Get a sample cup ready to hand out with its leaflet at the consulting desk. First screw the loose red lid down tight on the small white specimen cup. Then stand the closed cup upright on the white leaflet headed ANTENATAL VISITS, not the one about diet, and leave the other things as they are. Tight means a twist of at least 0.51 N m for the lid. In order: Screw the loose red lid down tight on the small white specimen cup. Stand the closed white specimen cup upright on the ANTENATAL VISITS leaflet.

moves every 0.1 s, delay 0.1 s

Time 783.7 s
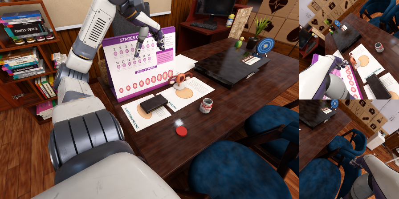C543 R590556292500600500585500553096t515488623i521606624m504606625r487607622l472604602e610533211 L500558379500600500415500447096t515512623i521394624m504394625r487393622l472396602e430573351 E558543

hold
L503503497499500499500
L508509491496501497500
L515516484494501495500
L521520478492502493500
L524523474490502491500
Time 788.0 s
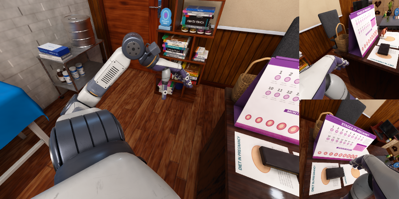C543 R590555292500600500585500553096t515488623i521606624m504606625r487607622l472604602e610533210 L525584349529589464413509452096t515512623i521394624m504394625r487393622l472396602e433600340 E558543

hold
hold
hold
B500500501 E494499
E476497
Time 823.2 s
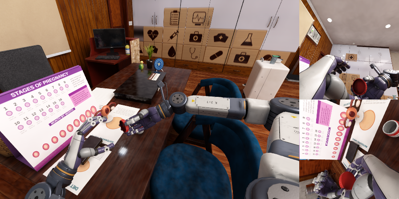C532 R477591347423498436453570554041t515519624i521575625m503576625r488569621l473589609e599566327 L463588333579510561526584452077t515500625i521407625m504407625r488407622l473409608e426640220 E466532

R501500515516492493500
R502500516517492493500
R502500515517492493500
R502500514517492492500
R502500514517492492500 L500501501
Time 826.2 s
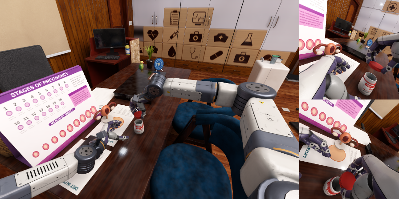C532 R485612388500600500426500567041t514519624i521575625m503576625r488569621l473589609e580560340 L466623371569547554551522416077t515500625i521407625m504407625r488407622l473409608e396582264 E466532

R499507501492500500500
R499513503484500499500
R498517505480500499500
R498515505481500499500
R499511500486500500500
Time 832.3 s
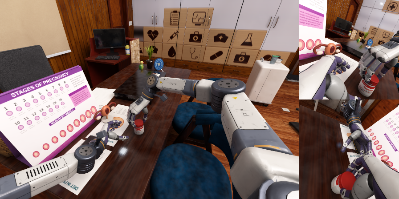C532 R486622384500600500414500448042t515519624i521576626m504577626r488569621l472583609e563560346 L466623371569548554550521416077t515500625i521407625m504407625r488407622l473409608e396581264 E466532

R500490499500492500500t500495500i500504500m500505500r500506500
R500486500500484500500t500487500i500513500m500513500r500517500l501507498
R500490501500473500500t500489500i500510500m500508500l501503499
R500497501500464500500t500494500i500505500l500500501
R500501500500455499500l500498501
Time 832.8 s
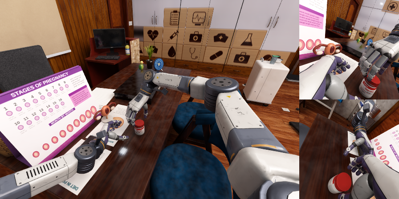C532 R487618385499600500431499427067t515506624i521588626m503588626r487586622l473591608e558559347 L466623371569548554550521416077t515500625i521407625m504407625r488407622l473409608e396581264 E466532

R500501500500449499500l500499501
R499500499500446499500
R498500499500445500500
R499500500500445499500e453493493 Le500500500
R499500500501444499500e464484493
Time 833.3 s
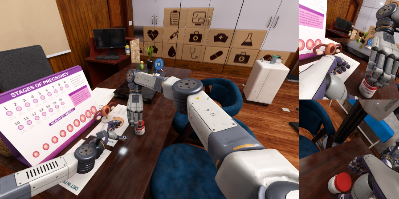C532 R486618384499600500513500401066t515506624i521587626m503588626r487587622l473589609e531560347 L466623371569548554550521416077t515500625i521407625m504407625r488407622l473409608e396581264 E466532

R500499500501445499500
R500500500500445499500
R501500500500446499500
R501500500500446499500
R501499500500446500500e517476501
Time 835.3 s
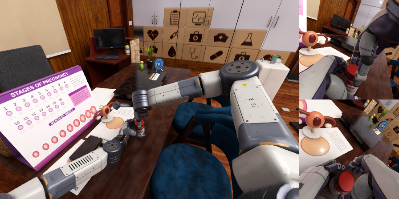C532 R487622384500600500491500600066t515506624i521587626m503588626r487587622l473589609e566545344 L486631383569548553550521416077t515500625i521407625m504407625r488407622l473409608e417593273 E466532

hold
hold
hold
Rt500505500i500496500m501495500r500495500l500496500 Lt500496500i500506500m500505500r500504500l500505501
Ll500505501
Ri500496500m500495500r500495500l500496500 Lt500496500i500505500m500505500r500504500
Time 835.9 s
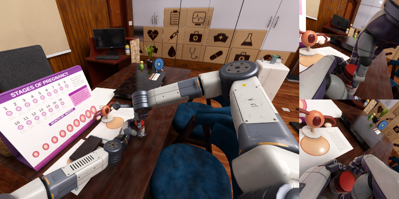C532 R486622384500600500492500600061t515509624i521585626m504585626r487585622l473586610e566545344 L486631383569548554550521416073t515498625i521410625m504410625r488409622l473413610e418594273 E466532

Rt500504500i500496500m500495500r500495500l499496500 Lt500496500i500505500m500505500r500504500l499499499
Rt500504500i500495500m500495500r500495500l500496500 Lt500496500i500505500m500505500r500504500l499497498
Rt500504500i500495500m500495500r500495500l500496500 Lt500496500i500505500m500505500r500504500l499494498
Rt500504500i500495500m500494500r500495500l500496500 Lt500496500i500505500m500505500r500504500l499492498
Rt500504500i500494500m500494500r500495500l500496500 Lt500496500i500505500m500505500r500505500
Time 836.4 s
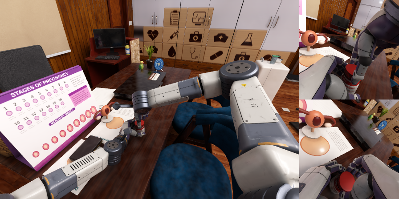C532 R486622384500600500492500600048t515514624i521578626m504578626r488577622l473580609e566545344 L486631383569548554550521416059t515492625i521418625m504417625r488415622l473416611e418594273 E466532

Rt500499500i500494500m500494500r500495500l500496500 Lt500496500i501500500m500505500r500505500
Ri500499500m500494500r500495500l500496500 Lt500496500i500499500m500505500r500505500
Rt501515498i500494499m500497499r500495500l500494500 Lt500496500m500505500r500505500
Rt502532493i500487497m500496498 Lt500496500i500499500m500499500r500505500
Rt504542487i499480494m500492496 Lt500496500r500505500
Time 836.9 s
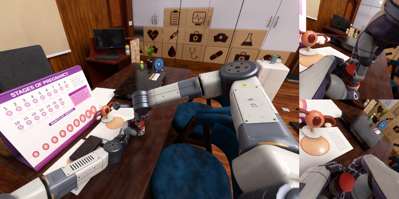C532 R486622384500600500492500600043t515515624i521573626m504572626r488569622l472572609e566545344 L486631383569548554550521416050t515486625i521419625m504423625r488423622l472410609e418594273 E466532

Rt504538488m500490496 Lt500496500r500506500
Rt504537488i499476493m501486496r500498500l500497500 Lt500496500r500506500
Ri500475493 Lt499500500r500498499
Lt500486497i500508499m500505499r500497499
Lt502472492i499515498m501508498l500501500
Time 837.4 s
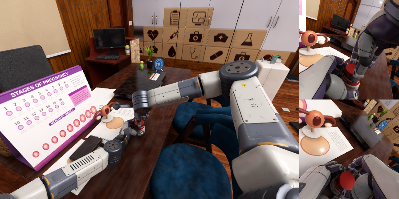C532 R486622384500600500492500600041t515518624i522575626m504574625r488567622l472569609e566545344 L486631383569548554550521416049t515483625i521418625m504421625r488426622l472410609e418594273 E466532

Lt503463488i499521497m501512498r500503499l500502501
R500500500500501500500 Lm501512497r500505499
R500501500500508500500 Lt503465488i499522496m500515497l500502501
R500502499500515500500 Li499522496l500501500
R500502499500520500500
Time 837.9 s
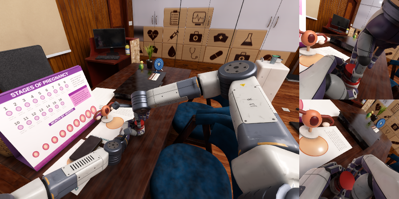C532 R486622384500600500498500600041t514518624i523574626m505574626r488566622l472568609e565545344 L486631383569548554550521416044t516479624i521420625m503421625r487426621l472412610e418594273 E466532

R501501500500522500500
R501501500500522500500
R501501500500521500500t510537488
R501501500499522500500
R501500500499522500500t514538488i496477494m499484495
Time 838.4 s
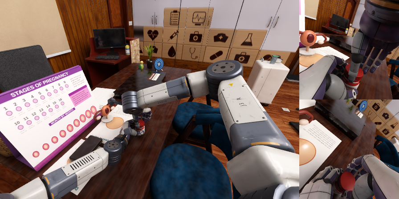C532 R486622384500600501533500594041t508518624i524573625m505575626r488566622l472568609e556545346 L487631383570548553549521416044t513480624i521421625m503421626r487426621l473416611e418594273 E466532

R500500500500522499500
R500501500500522499500t517538487 Lt507464488l499496499
R500501500499523500500
R501500500499522500500t519539487i498478494
R501501500499515500500
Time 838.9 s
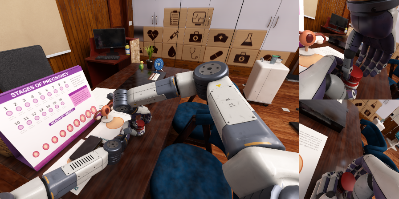C532 R486622384500600501565500576041t508518624i522572625m505575626r488567622l472568609e547547347 L487631383570548552548521415043t512480624i522421626m504421626r487425621l472413610e418593273 E466532

Rt520540486 Lt509464488
hold
hold
R501500500499494500500t520538487i497480494m499485495e504494499 Lt505481496i499510499m500508498r500502500
R501499500499486500500 Lt499500500i500501500m500500501r500499500l500499500
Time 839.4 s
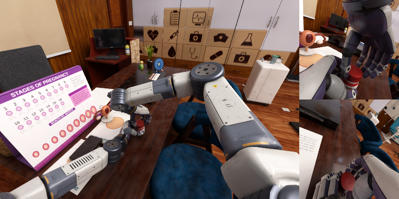C532 R486622384500600500570499572041t510518624i523572625m504574626r488567622l472568609e545547347 L487631383571549552548521415044t513480624i522421626m504421626r487425621l472413610e418593273 E466532

R501499500500481500500t519536488i496481494m500486496 Lt499502500i500498500m500498500r500498500l500498499
R501499501500480501500t513536489m501489497 L497500499t500504500i500496500m500496500r500496500l500496499
R501499501500480501500t498533491m501493498 L491499493t500512500i500490500m500491499r500491500l500491496
R500499500500481500500t491531492 L482496486t501523500i499482499m500481498r500482500l500487495
R499500500500487500500t488530492i501478495m502494498 L475491479t502518500i498481498m500486499r500484500l500488495e466488486
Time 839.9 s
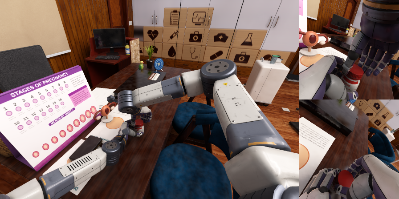C532 R487622384500600500542500591038t532520624i518575625m502569625r488567622l472568609e552545346 L484631381569548553550521416061t513489624i522412626m504413626r487417622l472406607e416593272 E466532

R499498500t488527493i502479495m502494498 L473484473t502509500i499492499m500494499l500496498e461475487
R500491500t490526494i501480496m502494498 L475478469i500503500m500501500l500501501e461460490
R499483500t493527493m502492497 L479473466l500504502e464446492
R492476504500501500500t497528492 L485471463m500501500l500502501e472440494
R482475510500502500500t499522495i500484497 L490471461e478439493
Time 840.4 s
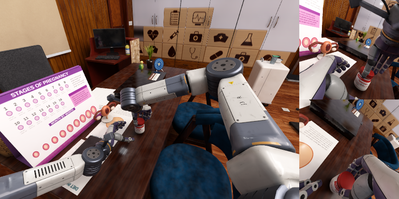C532 R486618384500600500535500594041t518518625i520575626m503573626r488566622l472568609e556543346 L472621367569548554551522416084t515503624i521403625m504403625r487404622l472402605e398579267 E466532

R468482515500504500500 L493476462e486444494
R458492517500505500500t499522495m501491497 L495480466e494449495
R454499518500505500500t499523495m501491498 L496482471e496458494
R457503516500504500500t500525494 L497488476e496471493
R464504515501503500500t501528493i499483496m501490497 L499492486e497484495
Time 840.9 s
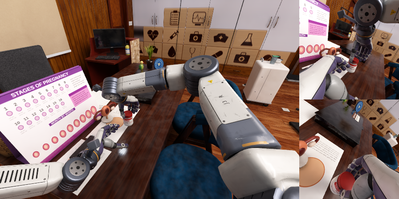C532 R469612392500600499541501591042t516517624i522574626m504574626r488566622l472568609e538542346 L469610349569548554551521416084t515502624i521404625m504404625r487404622l472403606e391553263 E466532

R470506513501503500500t502531492i499481495m501488496 Le500493499
R478510510t501527494i498483496m501489497
R485512507t501530492i498481495m501488497
R493508503t501523495i498485497m501491498
R498503501i499486497m501491497
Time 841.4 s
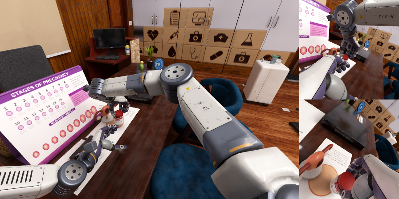C532 R457616397500600500544500590042t515517624i521574626m504574626r488566622l472568609e521547344 L469609347569548554550521416084t515502624i521404625m504404625r487404622l472403606e391549262 E466532

hold
Rt501523495 L500500500
R500500500
hold
R500502500
R500508500
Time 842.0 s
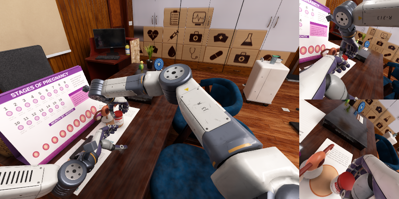C532 R456617397500600500544500590042t515517624i521574626m504574626r488566622l472568609e521548344 L469609347569548554550521416084t515502624i521404625m504404625r487404622l472403606e391549262 E466532

R500515501
R500517501
R500514501
hold
Rt501524495i499485497
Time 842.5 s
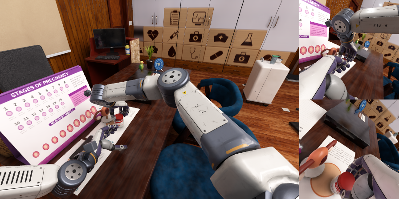C532 R456622398500600500544500590042t515517624i521574626m504574625r488566622l472568609e520551344 L469609347569548554550521416084t515502624i521404625m504404625r487404622l472403606e391549262 E466532

Rt501526494i499484496m501490497
Rt501524495i499485497
Ri499486497m501491498
Rt501511499i500494499m500496499
Rt500499500i500501500m500501500
Rt500498500i500503500m500503500r500503500l500503500
Rt500496500i500505500m500505500r500505500l500505500
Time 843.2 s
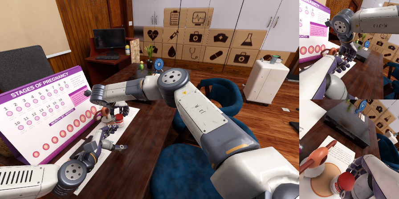C532 R456622398500600500544500590045t514515625i521575626m504575625r488567622l472568609e520551345 L469609347569548554550521416084t515502624i521404625m504404625r487404622l472403606e391549262 E466532

Rt501489500i500513500m500513500r500516500l500519500
Rt501486500i500516500m500516500r500521500l499523498
Rt500490500i500512500m500512500r500519500l500517497
Rt500496500
hold
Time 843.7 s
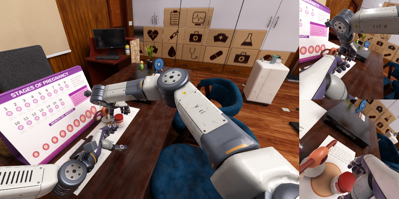C532 R456623397500600500544500590076t515501625i521592626m504592626r487590622l472592608e520551345 L469609347569548554550521416084t515502624i521404625m504404625r487404622l472403606e391549262 E466532

Rt500501500
R500492500
R501480499
R502465496
R503455491
R505452485
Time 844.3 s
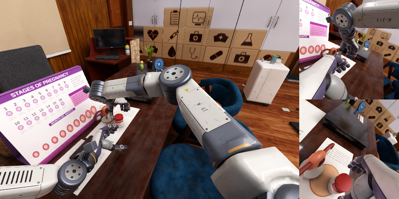C532 R457616397500600500544500590076t515502625i521592626m504592626r487592622l472593607e521548344 L469609347569548554550521416084t515502624i521404625m504404625r487404622l472403606e391549262 E466532

R506455480
R506462480
R504468484
R502480491
R500491496
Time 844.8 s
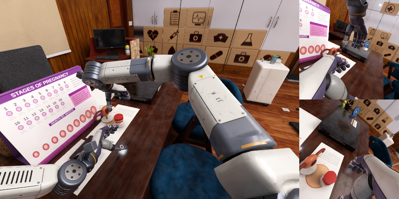C532 R459595388500600501544499590076t515502625i521592626m504592626r487592622l472593607e528536343 L469609347569548554550521416084t515502624i521404625m504404625r487404622l472403606e391549262 E466532

hold
hold
hold
hold
hold
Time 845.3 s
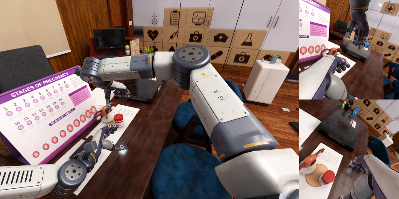C532 R459592387500600500544500590076t515502625i521592626m504592626r487592622l472593607e528534343 L469609347569548554550521416084t515502624i521404625m504404625r487404622l472403606e391549262 E466532

hold
hold
hold
hold
hold
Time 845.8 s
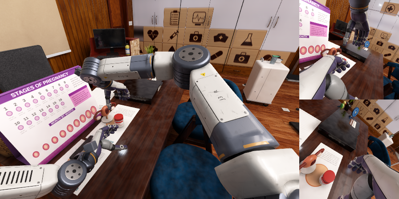C532 R459593387500600500544500590076t515502625i521592626m504592626r487592622l472593607e528534343 L469609347569548554550521416084t515502624i521404625m504404625r487404622l472403606e391549262 E466532

done
